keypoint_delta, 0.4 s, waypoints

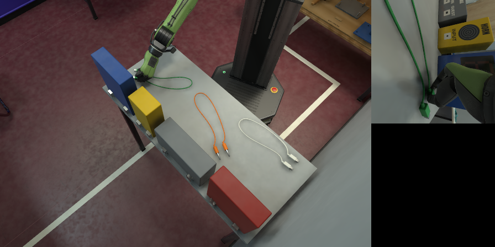R -245 1015 729, -70 71 2, -2 0 -100, 3, tips 15 33 124, 17 56 125, 6 44 68, -10 40 60. Camera 1029, -3 90 44, 100 3 0

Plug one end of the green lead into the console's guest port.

R502485500500501496500501505t502513496i502488495m500500496r500501497
